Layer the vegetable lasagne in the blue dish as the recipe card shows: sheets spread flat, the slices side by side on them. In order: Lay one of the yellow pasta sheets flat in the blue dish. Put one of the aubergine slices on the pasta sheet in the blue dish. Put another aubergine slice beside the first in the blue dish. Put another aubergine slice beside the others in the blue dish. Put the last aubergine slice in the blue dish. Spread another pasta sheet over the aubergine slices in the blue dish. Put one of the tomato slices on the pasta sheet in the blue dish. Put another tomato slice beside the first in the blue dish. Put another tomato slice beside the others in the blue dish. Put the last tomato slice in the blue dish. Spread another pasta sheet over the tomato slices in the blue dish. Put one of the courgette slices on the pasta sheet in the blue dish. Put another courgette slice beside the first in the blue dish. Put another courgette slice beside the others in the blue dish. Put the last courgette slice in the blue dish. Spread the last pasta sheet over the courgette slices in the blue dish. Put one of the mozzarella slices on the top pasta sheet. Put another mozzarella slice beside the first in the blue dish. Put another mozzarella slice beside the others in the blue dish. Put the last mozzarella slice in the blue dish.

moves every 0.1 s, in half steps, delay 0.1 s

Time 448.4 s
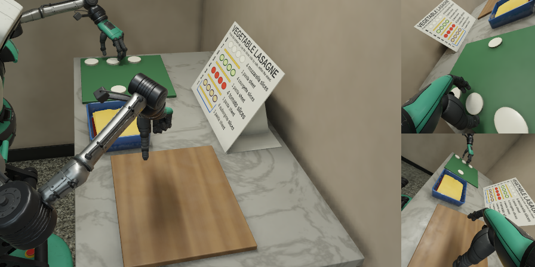C535 R481655452501600497505503600096t515488623i524604625m506606625r490540566l479539560e432638371 L423683639500600500411500545063t515492624i524414626m506415625r490460566l478461559e337642603

R526498456503508500500 L500506500
R516498470502506499500 L501504502
R507500486
L500500500
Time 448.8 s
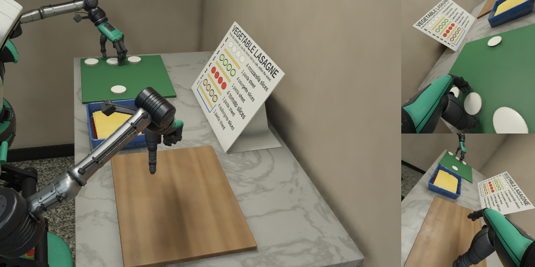C535 R487654442500600500511500599096t515488623i524604625m506606625r490540566l479539560e429638368 L423685639500600500411500545063t515492624i524414626m506415625r490460566l478461559e337642603

R500500500
hold
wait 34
L498502501
L497506500
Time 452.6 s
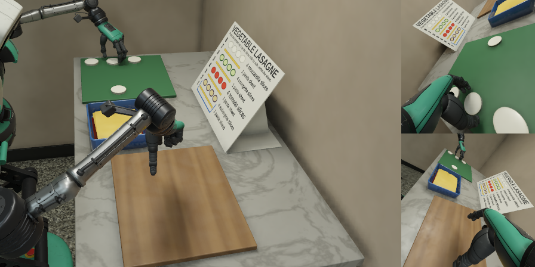C535 R487655441500600499512501599096t515488623i524604625m506606625r490540566l479539560e428638368 L423685639500600500411500545063t515492624i524414626m506415625r490460566l478461559e337642603

L497510500
L498510501
L498508501
L500508500
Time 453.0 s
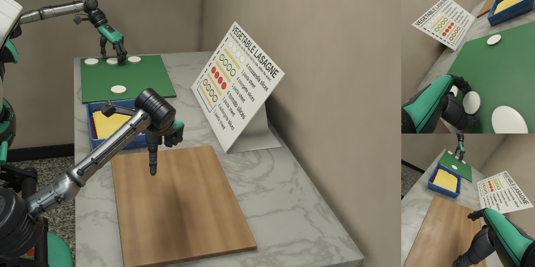C535 R487655441500600499512501599096t515488623i524604625m506606625r490540566l479539560e428638368 L423687639500600500411500545063t515492624i524414626m506415625r490460566l478461559e337642603

hold
L500504500
L500504500
L500504500
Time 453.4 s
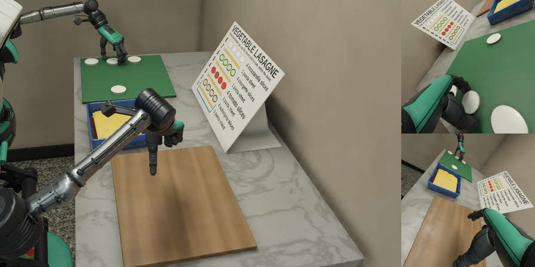C535 R487655441500600499512501599096t515488623i524604625m506606625r490540566l479539560e428638368 L423688639500600500411500545063t515492624i524414626m506415625r490460566l478461559e337642603

L500500500
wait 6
Lt500498500i500501499m500501500
Lt500494500i500504500m500505500
Li500505500
Lt500495500i500505500m500505500
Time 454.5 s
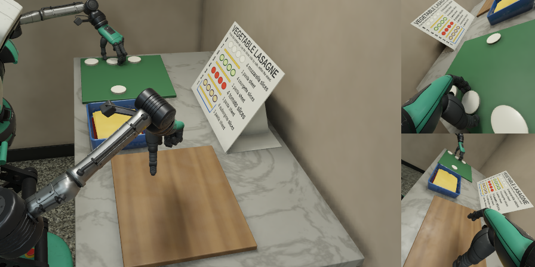C535 R487655441500600499512501599096t515488623i524604625m506606625r490540566l479539560e428638368 L423688639500600500411500545058t515490624i524416625m506417625r490460566l478461559e337642603

Lt500495500i500505500m500505500
Li500505500m500505500
Lt500496500i500505500m500501500
L500500500t500501500i500501500m500499500
Lt500495500i500501500m500502500
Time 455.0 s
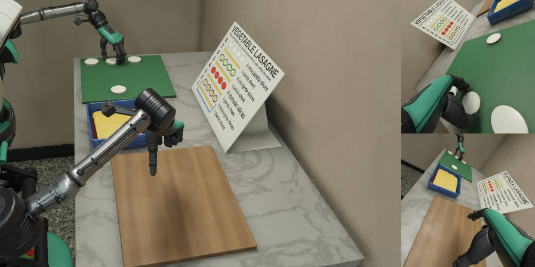C535 R487655441500600499512501599096t515488623i524604625m506606625r490540566l479539560e428638368 L423688639500600500411500545050t515487624i524423625m506422625r490460566l478461559e337642603

L500496500r500500498l501500498
L500486500r500500497
L502472499i500503500m500503500l501500497
L500452497r500499498
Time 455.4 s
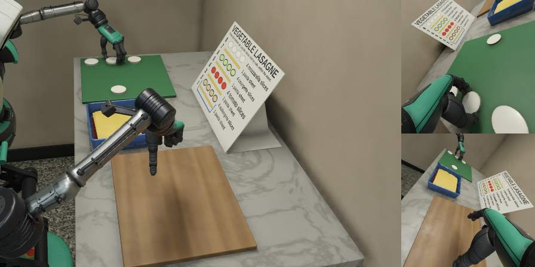C535 R487655441500600499512501599096t515488623i524604625m506606625r490540566l479539560e428638368 L423686639500600500411500545048t515486625i524423625m506422626r491460563l479461557e337642603

L502436493t500495499m500503499r500499498l500499498
L502422487
L508424472
L513440448
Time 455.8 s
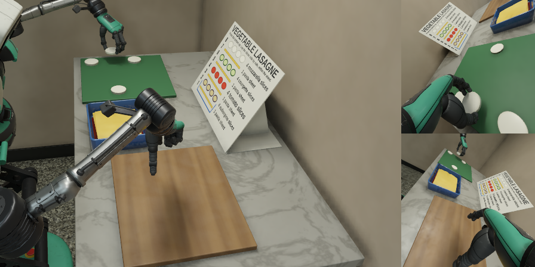C535 R487655441500600499512501599096t515488623i524604625m506606625r490540566l479539560e428638368 L423673638501600500411500545047t515486624i524424626m506423625r491459561l479460555e338641603

L520462429500502500500
L522482419
L524496415
L524502412498502501500
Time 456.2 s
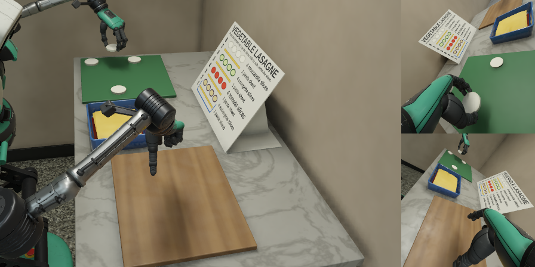C535 R487655441500600499512501599096t515488623i524604625m506606625r490540566l479539560e429638368 L428667621500600501411500546046t515485624i524424626m506423625r491459561l479460555e334639602

L525500410
L526500408499502498500
L525500410499502498500t500496500i499503500m500503500r499499499
L520500413499504498500
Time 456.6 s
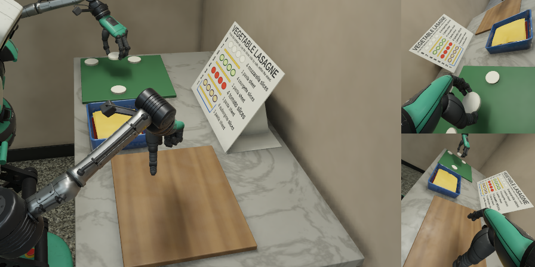C535 R487655441500600499512501599096t515488623i524604625m506606625r490540566l479539560e429638368 L433667605500600500412500547046t515485624i524424626m506423625r491459561l479460555e333638602

L520500416
L523502414
L525502410
L523498408500502500500
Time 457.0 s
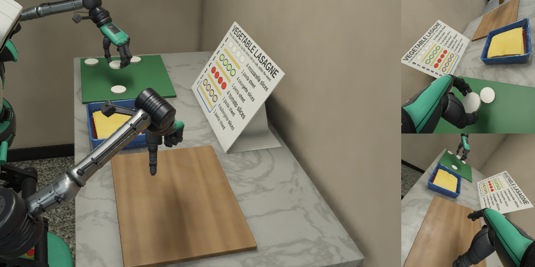C535 R487655441500600499512501599096t515488623i524604625m506606625r490540566l479539560e429638368 L438667586500600500412500548045t515485624i523425626m506424625r490458561l479460555e337640603

L522496409
L520496408499502498500e541514504
L522498409499502498500e549514502
L525498407e558518500
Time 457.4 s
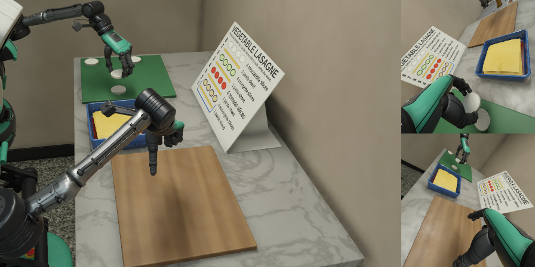C535 R487655441500600499512501599096t515488623i524604625m506606625r490540566l479539560e429639368 L442667567501600500413500549045t515485624i523425626m506424625r490458561l479460555e345644604

L526500408499502498500e567522497
L522500409500504500500e567520495
L520500411e571520491
L526492408499502498500e578514485
